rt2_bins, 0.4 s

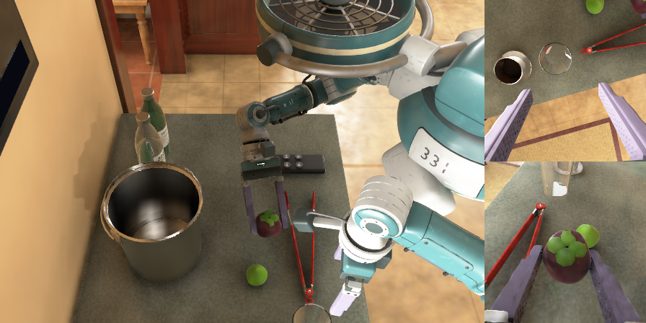R 270 -232 82, 45 66 -60, 83 -56 0, 54. L 350 -18 248, -2 -10 -99, -82 -57 7, 80. Camera 703 122 946, -46 -46 -76, -71 71 0

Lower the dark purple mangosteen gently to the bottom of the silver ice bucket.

0 132 115 170 129 132 104 101 128 128 128 128 128 128 0
